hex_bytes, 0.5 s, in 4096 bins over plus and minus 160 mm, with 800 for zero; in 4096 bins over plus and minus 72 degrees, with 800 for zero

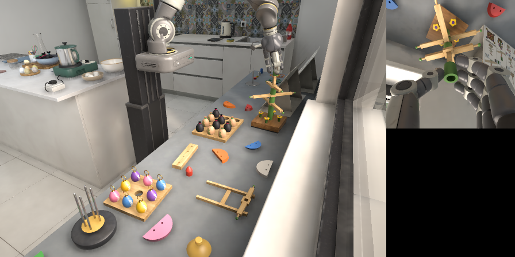R 403 332 1213, 28 96 6, 10 -9 99, 23, tips 0 -24 175, 30 18 177, 0 22 178, -30 19 177. Base. Camera 1451, -2 48 88, 100 3 0

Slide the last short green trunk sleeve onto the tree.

8477ED8E5800800800F2A800800800800800800800800800800800800800800800
